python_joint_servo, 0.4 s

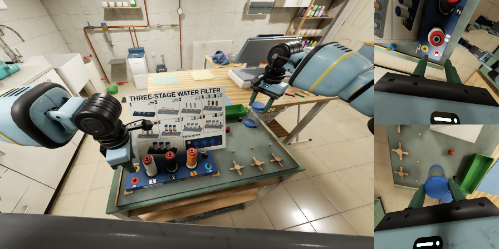R joints 113 34 -90 64 -88 95 -100, 610 -284 1064, 1 0 -100, 76 65 1, 55. L joints 115 52 -96 133 93 -87 13, 343 198 1015, 0 0 -100, -93 -37 0, 42. Torso joints 472. Base. Head 3 45. Camera 150 4 1395, 71 4 -71, 5 -100 0
right.servo_j([1.979, 0.594, -1.563, 1.126, -1.533, 1.656, -1.745])
right.gripper.move(0.055)
left.servo_j([2.008, 0.909, -1.676, 2.329, 1.624, -1.513, 0.220])
left.gripper.move(0.042)
torso.move(0.472)
base.move(0.000, 0.000, 0.000)
head.move(0.052, 0.784)

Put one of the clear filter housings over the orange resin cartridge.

right.servo_j([2.008, 0.597, -1.521, 1.407, -1.484, 1.705, -1.754])
right.gripper.move(0.046)
